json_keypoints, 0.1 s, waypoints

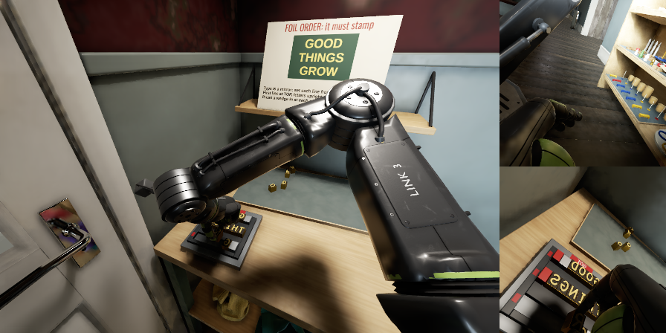R 429 -111 921, 0 0 -100, 68 -73 0, 10, tips 16 29 124, 15 63 125, 7 45 63, -10 42 56, -22 41 51. L -63 381 401, -65 51 -56, 66 75 -7, 96, tips 15 12 123, 21 -106 124, 4 -106 125, -13 -107 122, -28 -104 102. Base. Head -26 31. Camera 102 -39 1299, 77 -38 -51, -44 -90 0
{"right": {"points": [429.9, -110.5, 1041.3, 419.3, -99.8, 921.4, 439.4, -121.5, 921.3], "thumb": [15.7, 29.1, 124.2], "index": [15.2, 62.7, 125.4], "middle": [6.8, 44.6, 62.7], "ring": [-9.9, 42.4, 56.2], "little": [-21.7, 41.3, 50.9]}, "left": {"points": [14.9, 319.0, 468.7, -24.6, 424.3, 397.2, -100.7, 337.1, 404.9], "thumb": [15.0, 12.0, 123.1], "index": [21.1, -105.7, 124.2], "middle": [4.0, -106.2, 125.3], "ring": [-12.6, -106.9, 121.5], "little": [-28.2, -104.4, 102.2]}, "base": [0.0, 0.0, 0.000], "head": [-0.452, 0.535]}

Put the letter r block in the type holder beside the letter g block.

{"right": {"points": [428.8, -111.3, 1028.4, 422.0, -104.6, 908.4, 435.9, -119.0, 908.4], "thumb": [16.9, 44.4, 119.7], "index": [17.7, 48.1, 120.9], "middle": [6.7, 44.0, 63.4], "ring": [-10.0, 42.0, 56.3], "little": [-21.2, 41.2, 51.0]}, "left": {"points": [14.9, 318.8, 468.5, -24.1, 424.4, 397.2, -100.4, 337.2, 404.2]}, "base": [0.1, 0.1, 0.000], "head": [-0.447, 0.536]}
